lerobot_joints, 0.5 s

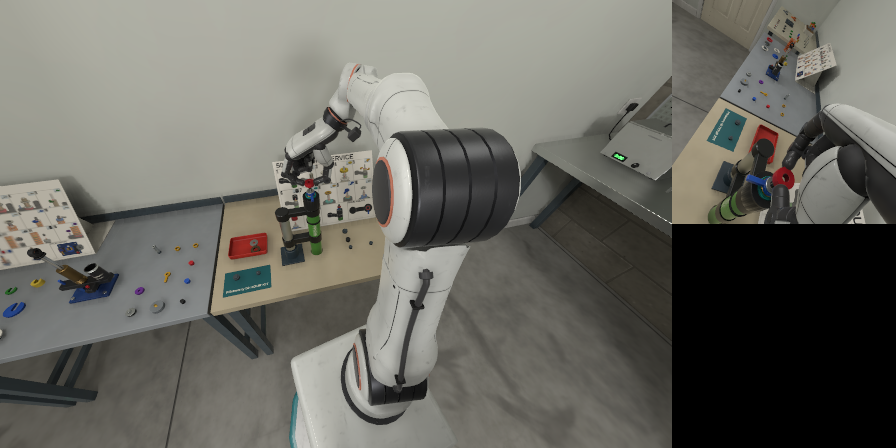R joints 17 5 95 9 95 -122, 551 -12 1096, 1 0 -100, 36 93 0, 12, tips 24 43 155, 25 88 157, 9 64 89, -15 61 79, -31 60 72. Torso joints 455. Base. Head -23 48. Camera 14 125 1521, 62 -26 -74, -39 -92 0
{"j1.pos": 17.2, "j2.pos": 5.3, "j3.pos": 95.1, "j4.pos": 9.1, "j5.pos": 94.6, "j6.pos": -122.1, "grip.pos": 9, "thumb_x.pos": 24.2, "thumb_y.pos": 42.7, "thumb_z.pos": 154.6, "index_x.pos": 25.3, "index_y.pos": 87.7, "index_z.pos": 156.5, "middle_x.pos": 9.2, "middle_y.pos": 63.9, "middle_z.pos": 89.1, "ring_x.pos": -14.7, "ring_y.pos": 61.1, "ring_z.pos": 79.3, "little_x.pos": -31.2, "little_y.pos": 59.5, "little_z.pos": 71.9, "t1.pos": 455.0, "forward.pos": 0.0, "left.pos": 0.0, "turn_left.pos": 0.0, "pan.pos": -22.8, "tilt.pos": 47.5}

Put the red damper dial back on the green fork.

{"j1.pos": 17.2, "j2.pos": 5.5, "j3.pos": 96.4, "j4.pos": 10.0, "j5.pos": 93.0, "j6.pos": -122.4, "grip.pos": 0, "thumb_x.pos": 25.2, "thumb_y.pos": 48.7, "thumb_z.pos": 152.6, "index_x.pos": 26.2, "index_y.pos": 82.2, "index_z.pos": 154.4, "middle_x.pos": 9.2, "middle_y.pos": 64.0, "middle_z.pos": 89.1, "ring_x.pos": -15.1, "ring_y.pos": 61.6, "ring_z.pos": 79.0, "little_x.pos": -30.5, "little_y.pos": 59.5, "little_z.pos": 71.9, "t1.pos": 455.0, "forward.pos": 0.1, "left.pos": -0.1, "turn_left.pos": 0.0, "pan.pos": -22.8, "tilt.pos": 47.5}
